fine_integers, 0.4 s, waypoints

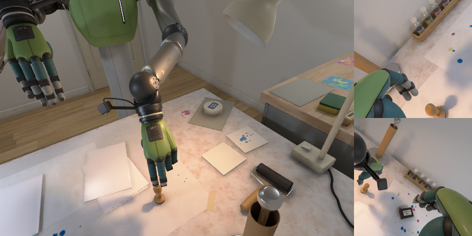R 594 -171 332, 0 0 -100, 99 17 0, 96, tips 15 -12 123, 21 106 124, 4 106 125, -13 107 122, -28 104 102. L 744 2 111, 0 -1 -100, -100 6 0, 48, tips 15 -15 124, 24 -78 125, 6 -79 125, -10 -40 66, -22 -39 60. Camera 1101 -39 539, -77 24 -59, 34 94 -7
59410,-17109,33226,20238,24022,-15,9600,1494,-1193,12310,2112,10563,12425,394,10617,12531,-1255,10666,12163,-2816,10434,10224,74361,242,11106,21440,-22852,31,4797,1489,-1546,12417,2368,-7827,12529,636,-7857,12512,-982,-4016,6589,-2156,-3938,5963

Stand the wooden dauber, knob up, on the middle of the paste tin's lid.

59405,-17095,33226,20241,24034,2,9600,1493,-1193,12310,2112,10562,12425,394,10616,12531,-1256,10666,12164,-2816,10434,10224,75207,-613,9993,21502,-22830,109,4817,1503,-1528,12399,2365,-7794,12530,633,-7861,12508,-1020,-4018,6605,-2136,-3945,5965
